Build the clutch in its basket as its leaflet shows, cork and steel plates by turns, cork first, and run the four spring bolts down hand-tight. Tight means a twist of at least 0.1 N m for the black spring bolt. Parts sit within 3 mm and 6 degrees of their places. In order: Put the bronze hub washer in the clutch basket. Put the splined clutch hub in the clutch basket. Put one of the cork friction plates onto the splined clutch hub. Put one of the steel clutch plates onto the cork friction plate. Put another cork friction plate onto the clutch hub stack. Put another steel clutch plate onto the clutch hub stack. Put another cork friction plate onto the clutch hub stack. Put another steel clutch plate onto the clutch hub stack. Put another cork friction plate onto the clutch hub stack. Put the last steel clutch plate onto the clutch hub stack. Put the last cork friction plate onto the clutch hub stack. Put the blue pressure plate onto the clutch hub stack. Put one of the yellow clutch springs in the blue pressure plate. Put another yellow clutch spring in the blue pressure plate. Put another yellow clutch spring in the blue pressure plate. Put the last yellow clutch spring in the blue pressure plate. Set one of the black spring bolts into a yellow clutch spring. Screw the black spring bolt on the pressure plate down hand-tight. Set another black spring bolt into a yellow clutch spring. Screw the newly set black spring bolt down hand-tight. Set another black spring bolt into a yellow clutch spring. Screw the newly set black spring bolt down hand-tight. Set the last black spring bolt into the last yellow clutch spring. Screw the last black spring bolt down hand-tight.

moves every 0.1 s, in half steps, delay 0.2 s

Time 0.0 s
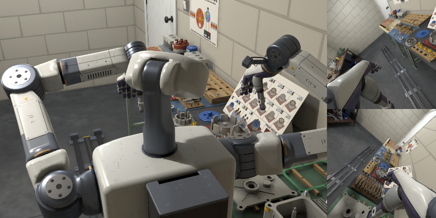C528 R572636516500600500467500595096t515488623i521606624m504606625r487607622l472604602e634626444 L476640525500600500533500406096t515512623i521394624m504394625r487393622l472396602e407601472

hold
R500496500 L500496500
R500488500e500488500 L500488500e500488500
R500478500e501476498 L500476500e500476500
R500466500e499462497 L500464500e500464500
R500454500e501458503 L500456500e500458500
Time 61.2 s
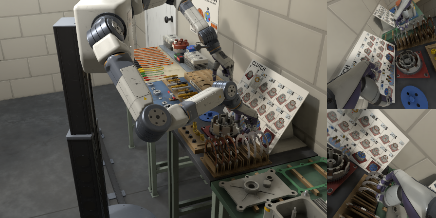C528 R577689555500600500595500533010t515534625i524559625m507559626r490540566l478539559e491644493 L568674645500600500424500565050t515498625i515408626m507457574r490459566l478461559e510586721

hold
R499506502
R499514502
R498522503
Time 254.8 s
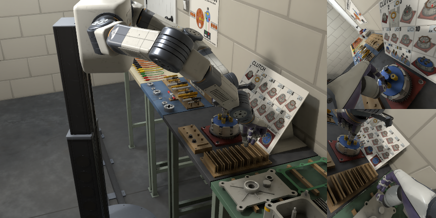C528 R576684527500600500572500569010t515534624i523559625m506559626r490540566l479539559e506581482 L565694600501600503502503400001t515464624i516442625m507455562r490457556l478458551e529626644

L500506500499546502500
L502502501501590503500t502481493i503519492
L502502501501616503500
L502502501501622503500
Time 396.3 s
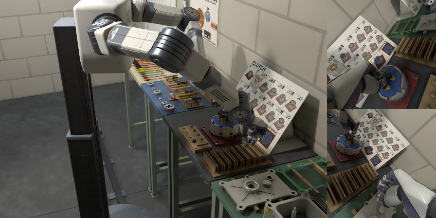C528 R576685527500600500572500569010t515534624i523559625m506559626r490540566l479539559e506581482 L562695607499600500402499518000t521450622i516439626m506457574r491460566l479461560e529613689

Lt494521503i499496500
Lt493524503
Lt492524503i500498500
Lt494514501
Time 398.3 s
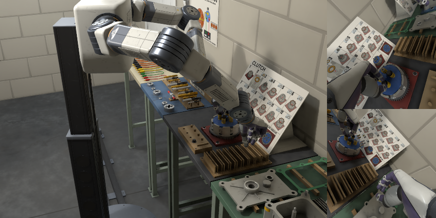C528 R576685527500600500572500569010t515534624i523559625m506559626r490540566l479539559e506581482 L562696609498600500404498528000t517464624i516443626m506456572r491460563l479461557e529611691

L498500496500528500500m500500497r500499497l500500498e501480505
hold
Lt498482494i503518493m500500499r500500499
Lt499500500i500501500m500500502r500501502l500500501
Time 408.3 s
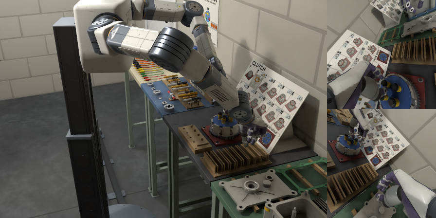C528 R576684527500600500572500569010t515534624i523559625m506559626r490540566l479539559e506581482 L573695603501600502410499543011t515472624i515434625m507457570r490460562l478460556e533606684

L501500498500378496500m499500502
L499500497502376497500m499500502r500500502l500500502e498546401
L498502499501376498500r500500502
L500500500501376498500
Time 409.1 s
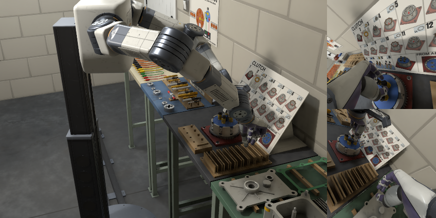C528 R576684527500600500572500569010t515534624i523559625m506559626r490540566l479539559e506581482 L573695603501600501458501409010t515471624i515435626m506457574r490460566l478461559e531624652

L499500502500482500500t500494498i501506498l500500499
Lt501489496i502512495m500500497r500500498l500500498
L500500500500526500500t502483493i503518492r500500497l501500497
L501498498500570500500t502482493m500500497e516488551
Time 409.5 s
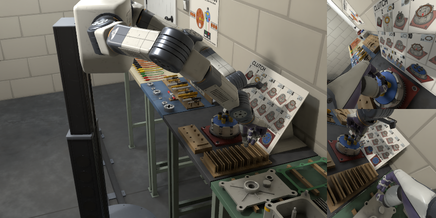C528 R576685527500600500572500569010t515534624i523559625m506559626r490540566l479539559e506581482 L573695603501600501502501400002t515466625i516441626m506457574r490460566l479461560e528626642

L501498498502606501500i502517493m500500497r500500497l501499497
L500498500501620503500m500500497r500500497e522466592
L500498500501622503500i503518493m500500497l500500498
L500498500501622503500m500500497r500500497l500500498e514452597
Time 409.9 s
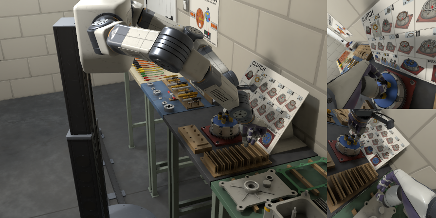C528 R576684527500600500572500569010t515534624i523559625m506559626r490540566l479539559e506581482 L573695603501600502463502407000t515465624i516442625m506456571r490460563l479461556e530624651

L499498497501622503500
L498498499501622503500m500500497r500500497l500499498e503446593
L498498499499622502500
L498498499498624503500m500500497r499499498l500499498e496444572
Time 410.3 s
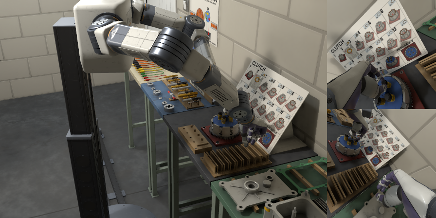C528 R576684527500600500572500569010t515534624i523559625m506559626r490540566l479539559e506581482 L573695603501600502406501465001t515465624i516443625m506456567r491460559l479461554e533616669

L498498499499598502500
L498498499499552502500
Lt500491497i501509497
Lt499500500i500501500m500500501r501501501l500500501
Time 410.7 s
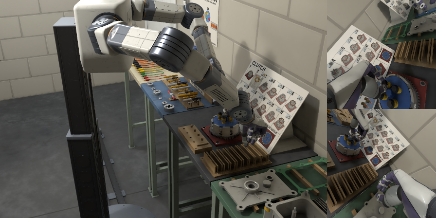C528 R576684528500600500572500569010t515534624i523559625m506559626r490540566l479539559e506581482 L573695603501600503409500542001t516465624i516442625m506456564r490459557l479459552e533606683

Lt500502500i500498500
Lt500504500i499496500
L500500500500474500500t501504500i500496500
L500500500500430500500t500503500e502534469
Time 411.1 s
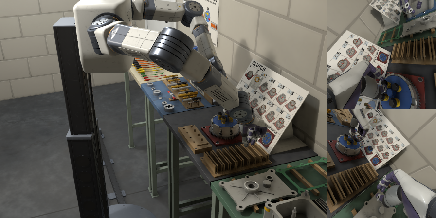C528 R576685527500600500572500569010t515534624i523559625m506559626r490540566l479539559e506581482 L573695603501600502412500548003t515466624i516440626m506456565r491460558l478459552e533605684

L500502500499396497500t500502500i500497500m500500502r499500502l500500502
L501500498499380497500t500502500m500502504l500500503e505552421
L501500498499378497500m500503505r499499504l500501503
L499500497501376498500m500502504r500500504l500500503e498546401
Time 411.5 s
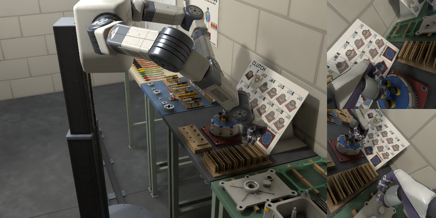C528 R576684528500600500572500569010t515534624i523559625m506559626r490540566l479539559e506581482 L573695603500600501401500511008t515470624i516436626m506456565r491460558l478459553e533611679

L497502501501376498500i500499500m500500502r500501503
L500500500501376498500m500500502r500500502l500500502
L499500502501376498500t500497501i500505500m500498504r500499503l501501503e483536399
L498500499501378498500i500505500r500499503
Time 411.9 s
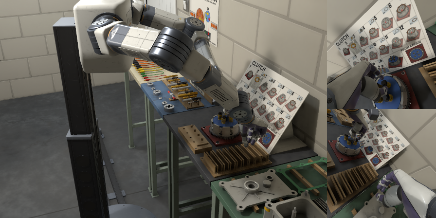C528 R576685527500600500572500569010t515534624i523559625m506559626r490540566l479539559e506581482 L573695603501600500425501434009t515471624i516435625m506459570r490460563l478460557e532620662

L498500499501404498500t500496500i500505500
L497502501502448501500t499495500i500505500
L499502502502482501500t499499500i500501500
Lt500495499i501506498m500500499r500500499l500500499
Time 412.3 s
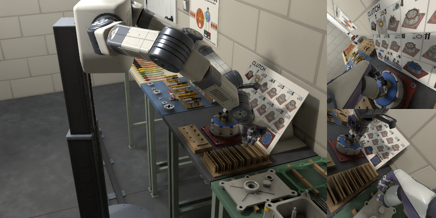C528 R576685527500600500572500569010t515534624i523559625m506559626r490540566l479539559e506581482 L573695603501600501494501400006t516469625i516439626m506457574r490460566l479461559e529626644

L500500500500526500500t501488496i502512495m500500497r500500497l500500497
L500500500500570500500t502481493i503519492e515488558
L501498498500606500500m500500497r500500497
L500498500501620503500i503518493m500500497r500500497l501499498e522464597
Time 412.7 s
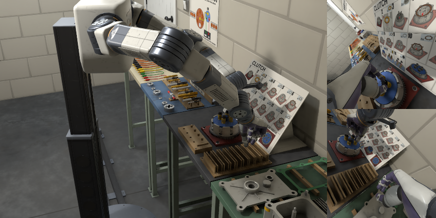C528 R576684527500600500572500569010t515534624i523559625m506559626r490540566l479539559e506581482 L573695603501600502497502400001t515466624i516442625m506456573r490460565l479461559e528627643

L500498500501624503500m500500497l501499498
L500498500501622503500m500500497r500500497l501499498e514454597
L501498498501622503500m500500497r500500497l500500498
L501498498501622503500e502448594
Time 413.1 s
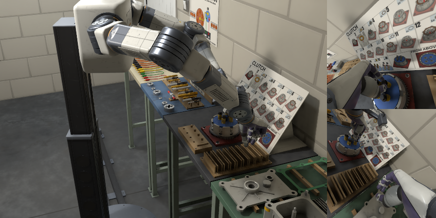C528 R576684528500600500572500569010t515534624i523559625m506559626r490540566l479539559e506581482 L573695603501600502429502430000t515464624i516442625m506456569r490460561l479460555e532621660

L498498499501622503500m500500497r500499497l500500498
L498498499499622502500e495444574
L498498499499598502500m500500497l500499498
L498498499497554501500
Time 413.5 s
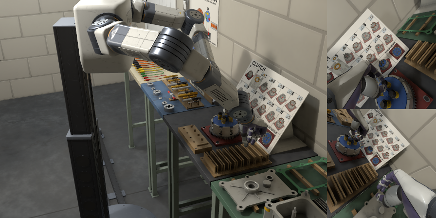C528 R576684527500600500572500569010t515534624i523559625m506559626r490540566l479539559e506581482 L573695603500600503400500495000t515465624i516442625m507456567r490460559l479460553e533612678

Lt501491497i502509497m500500499
L499498497499500502500t499500500i500501500m500500501l500501501
Lt500502500i500498500
Lt500504500i499496500
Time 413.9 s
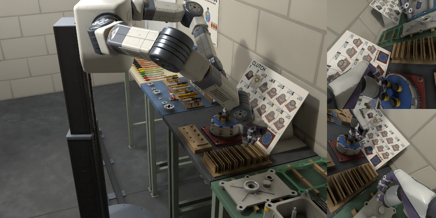C528 R576685527500600500572500569010t515534624i523559625m506559626r490540566l479539559e506581482 L573695603501600502412500548000t515464624i516442625m507456564r490459557l478459551e532606685

Lt501505500i500495500m500500502r500500502l500500502
Lt500505500i499495500m500501505l500500503
Lm500500504r500501506l501501503
L501502503500492500500r500501504l500500502
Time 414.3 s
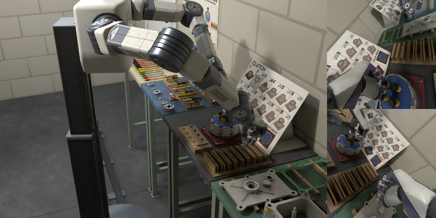C528 R576684527500600500572500569010t515534624i523559625m506559626r490540566l479539559e506581482 L573695603500600502412499548006t515468624i515438625m507456565r490459557l478460553e533605684

L502502501500454500500m500500502l500500502e500522484
L500502500499410497500r500500502l500500502
L499500497499384497500m499500502e503556432
L499500497499378497500m499500502r500500502l500500502e503550416
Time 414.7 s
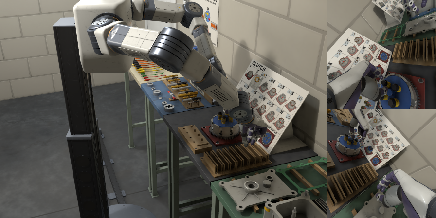C528 R576684527500600500572500569010t515534624i523559625m506559626r490540566l479539559e506581482 L573695604500600502408499538011t515472624i515434625m507456569r490460562l478460556e532607684

L499500497501378498500m500500502r500500502
L498500499501376498500m500500502l501500501e494548401
L497500501501378498500m500500502l501501501
L500500500501376498500t500496500i500505500m500500502e485538396
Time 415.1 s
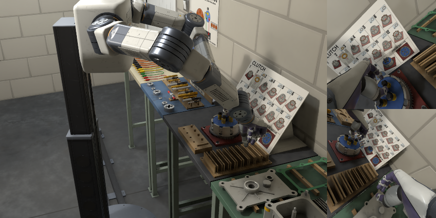C528 R576684527500600500572500569010t515534624i523559625m506559626r490540566l479539559e506581482 L573695603500600501408501460011t515472624i515434625m506457572r490460565l478460558e533617669

L498500499501376498500
L498500499501386498500i500505500
L496502500501424498500t500497500i501506500
L497502501500466500500t500497500
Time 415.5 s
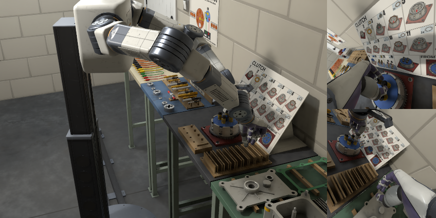C528 R576685527500600500572500569010t515534624i523559625m506559626r490540566l479539559e506581482 L573695603501600501467501405007t515469624i515437626m506457574r490460566l479461559e530625650

L499500502500492500500i500501500
L500500500500506500500t500497500
L501500498500548500500t500494498i501509497m500500499e512490535
L503500499502590501500t502487495i503517494m500500497r500500497l500500498
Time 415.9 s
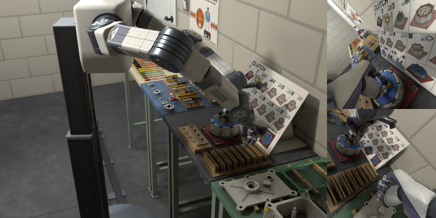C528 R576684527500600500572500569010t515534624i523559625m506559626r490540566l479539559e506581482 L573695603501600501502501400003t515467624i516441626m507457574r490460566l479461559e528627642

L502500501502618501500t502483493i504523491l501500497
L500500500501622503500m500500497e520466596
L500498500501624503500t502483494m500500497r500500497l501499497
L499498497501622503500i503520492m500500497e512450598
